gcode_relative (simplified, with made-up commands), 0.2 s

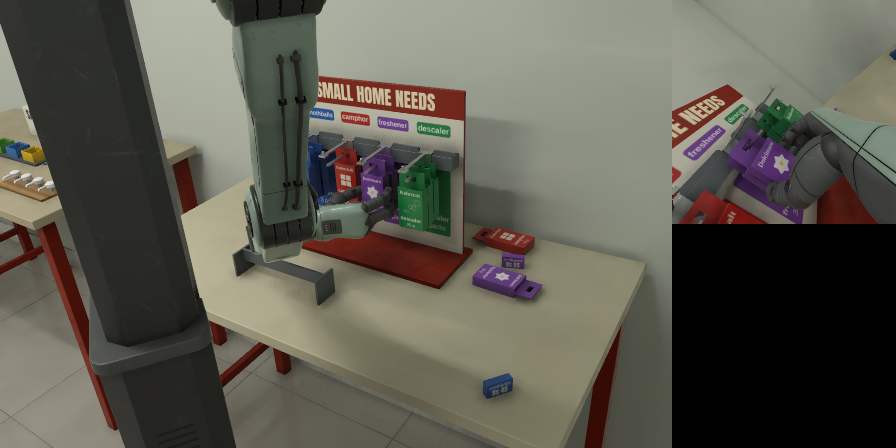R 369 489 929, 82 57 0, 57 -82 -1, 52, tips 19 19 148, 31 90 150, 8 91 150, -13 51 68. Base. Camera -78 -659 1522, 26 84 -47, 94 -34 -9

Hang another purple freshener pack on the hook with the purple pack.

G91 G1 X4.1 Y2.7 Z0.8 A0.0 B0.0 C0.0 S37.5
